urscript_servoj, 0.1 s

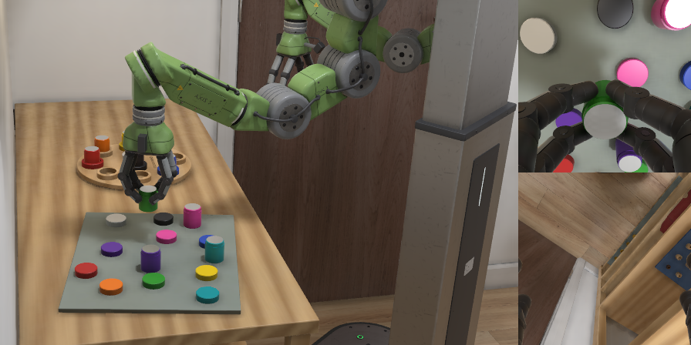R joints -17 -36 90 64 105 165 32, 410 -97 140, 0 0 -100, 0 100 0, 126, tips 18 -74 147, 18 74 147, -18 74 147, -18 -74 147. L joints 65 -3 56 66 105 165 68, 265 592 107, 0 1 -100, -89 -47 0, 5, tips 20 8 144, 18 -13 145, -18 -14 146, -18 15 146. Torso joints 679. Base. Camera -798 1705 802, 54 -75 -39, -80 -60 5
servoj([-0.2935, -0.6315, 1.5695, 1.1256, 1.8289, 2.8784, 0.5520]) # right
rq_move(0) # right
set_thumb([0.018, -0.074, 0.147]) # right
set_index([0.018, 0.074, 0.147]) # right
set_middle([-0.018, 0.074, 0.147]) # right
set_ring([-0.018, -0.074, 0.147]) # right
servoj([1.1321, -0.0497, 0.9697, 1.1526, 1.8275, 2.8776, 1.1806]) # left
rq_move(244) # left
set_thumb([0.020, 0.008, 0.144]) # left
set_index([0.018, -0.013, 0.145]) # left
set_middle([-0.018, -0.014, 0.146]) # left
set_ring([-0.018, 0.015, 0.146]) # left
set_torso([0.679])
set_base([0.000, 0.000, 0.0000])

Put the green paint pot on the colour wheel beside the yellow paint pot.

servoj([-0.2951, -0.6307, 1.5688, 1.1263, 1.8291, 2.8790, 0.5533]) # right
servoj([1.0200, -0.1599, 1.1000, 1.1223, 1.8247, 2.8833, 1.2108]) # left
rq_move(255) # left
set_thumb([0.018, -0.002, 0.138]) # left
set_index([0.018, 0.007, 0.135]) # left
set_middle([-0.018, 0.007, 0.135]) # left
set_ring([-0.018, -0.007, 0.135]) # left
set_base([0.000, 0.000, -0.0001])
